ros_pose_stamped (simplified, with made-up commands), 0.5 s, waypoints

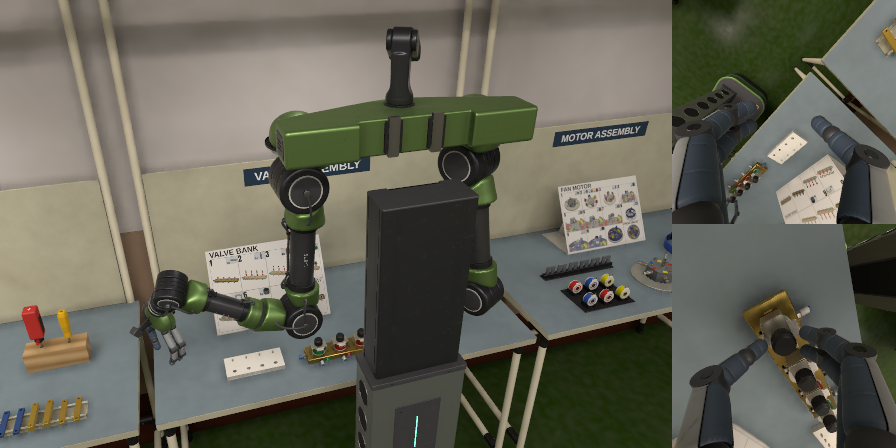R 327 -109 898, -17 6 -98, -92 35 18, 35, tips 0 -27 145, 12 25 147, -12 25 146. L 122 581 1137, 0 0 -100, 82 57 0, 60, tips 0 39 145, 12 -38 146, -12 -38 147. Base. Camera -1059 483 2111, 84 -26 -48, -30 -95 0
right_pose: {position: {x: 0.3273, y: -0.1090, z: 0.8982}, orientation: {x: 0.564, y: -0.821, z: -0.074, w: 0.054}}
right_gripper: {position: 0.0349}
right_thumb: {thumb_x: 0.0000, thumb_y: -0.0269, thumb_z: 0.1450}
right_index: {index_x: 0.0115, index_y: 0.0250, index_z: 0.1467}
right_middle: {middle_x: -0.0115, middle_y: 0.0251, middle_z: 0.1463}
left_pose: {position: {x: 0.1223, y: 0.5815, z: 1.1374}, orientation: {x: -0.463, y: -0.886, z: 0.000, w: 0.002}}
left_gripper: {position: 0.0600}
left_thumb: {thumb_x: 0.0000, thumb_y: 0.0394, thumb_z: 0.1453}
left_index: {index_x: 0.0115, index_y: -0.0377, index_z: 0.1462}
left_middle: {middle_x: -0.0115, middle_y: -0.0376, middle_z: 0.1465}
base: {forward: 0.0000, left: 0.0000, turn_left: 0.000}

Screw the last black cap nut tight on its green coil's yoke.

right_pose: {position: {x: 0.3277, y: -0.1088, z: 0.8955}, orientation: {x: 0.794, y: -0.602, z: -0.050, w: 0.068}}
right_gripper: {position: 0.0355}
right_thumb: {thumb_x: 0.0000, thumb_y: -0.0275, thumb_z: 0.1447}
right_index: {index_x: 0.0115, index_y: 0.0252, index_z: 0.1468}
right_middle: {middle_x: -0.0115, middle_y: 0.0252, middle_z: 0.1462}
left_pose: {position: {x: 0.1222, y: 0.5816, z: 1.1374}, orientation: {x: -0.463, y: -0.886, z: 0.000, w: 0.002}}
left_gripper: {position: 0.0603}
left_index: {index_x: 0.0115, index_y: -0.0371, index_z: 0.1462}
left_middle: {middle_x: -0.0115, middle_y: -0.0379, middle_z: 0.1466}
base: {forward: 0.0001, left: -0.0001, turn_left: 0.000}
